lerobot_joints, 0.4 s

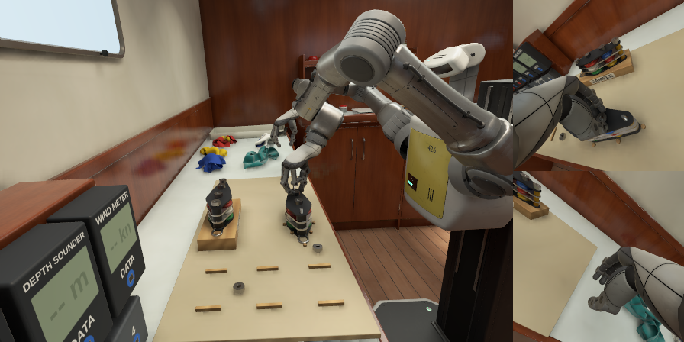R joints 123 109 -111 115 -88 62 -150, 501 -405 975, 0 0 -100, 100 0 0, 35, tips 14 25 134, 26 76 135, 7 76 135, -11 44 71. L joints 129 33 -103 107 -87 78 -58, 501 -23 921, 0 0 -100, -89 -45 0, 20, tips 15 -32 134, 26 -67 136, 6 -68 136, -11 -44 68. Torso joints 530. Base. Camera 593 818 1269, 3 -95 -32, -100 -1 -6
{"right_j1.pos": 123.4, "right_j2.pos": 109.0, "right_j3.pos": -110.5, "right_j4.pos": 115.4, "right_j5.pos": -87.6, "right_j6.pos": 61.7, "right_j7.pos": -149.7, "right_grip.pos": 34, "right_thumb_x.pos": 14.3, "right_thumb_y.pos": 24.9, "right_thumb_z.pos": 134.5, "right_index_x.pos": 25.7, "right_index_y.pos": 76.2, "right_index_z.pos": 135.2, "right_middle_x.pos": 6.7, "right_middle_y.pos": 75.9, "right_middle_z.pos": 135.4, "right_ring_x.pos": -10.9, "right_ring_y.pos": 43.7, "right_ring_z.pos": 71.3, "left_j1.pos": 129.4, "left_j2.pos": 32.6, "left_j3.pos": -103.4, "left_j4.pos": 106.6, "left_j5.pos": -87.0, "left_j6.pos": 78.4, "left_j7.pos": -58.4, "left_grip.pos": 19, "left_thumb_x.pos": 15.4, "left_thumb_y.pos": -31.5, "left_thumb_z.pos": 134.2, "left_index_x.pos": 25.9, "left_index_y.pos": -67.3, "left_index_z.pos": 136.0, "left_middle_x.pos": 6.5, "left_middle_y.pos": -67.5, "left_middle_z.pos": 135.6, "left_ring_x.pos": -10.8, "left_ring_y.pos": -44.4, "left_ring_z.pos": 68.5, "t1.pos": 530.1, "forward.pos": 0.0, "left.pos": 0.0, "turn_left.pos": 0.0}

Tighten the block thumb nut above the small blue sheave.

{"right_j1.pos": 123.4, "right_j2.pos": 109.0, "right_j3.pos": -110.5, "right_j4.pos": 115.5, "right_j5.pos": -87.6, "right_j6.pos": 61.7, "right_j7.pos": -149.7, "right_grip.pos": 34, "right_thumb_x.pos": 14.3, "right_thumb_y.pos": 24.7, "right_thumb_z.pos": 134.4, "right_index_x.pos": 25.7, "right_index_y.pos": 76.7, "right_index_z.pos": 135.4, "right_middle_x.pos": 6.8, "right_middle_y.pos": 75.8, "right_middle_z.pos": 135.8, "right_ring_x.pos": -10.9, "right_ring_y.pos": 43.7, "right_ring_z.pos": 71.0, "left_j1.pos": 129.5, "left_j2.pos": 32.7, "left_j3.pos": -103.3, "left_j4.pos": 106.6, "left_j5.pos": -86.9, "left_j6.pos": 78.5, "left_j7.pos": -58.6, "left_grip.pos": 31, "left_thumb_x.pos": 14.6, "left_thumb_y.pos": -26.8, "left_thumb_z.pos": 133.7, "left_index_x.pos": 25.9, "left_index_y.pos": -74.2, "left_index_z.pos": 135.4, "left_middle_x.pos": 6.5, "left_middle_y.pos": -74.5, "left_middle_z.pos": 135.0, "left_ring_x.pos": -10.7, "left_ring_y.pos": -43.5, "left_ring_z.pos": 71.5, "t1.pos": 530.1, "forward.pos": 0.0, "left.pos": 0.0, "turn_left.pos": 0.0}
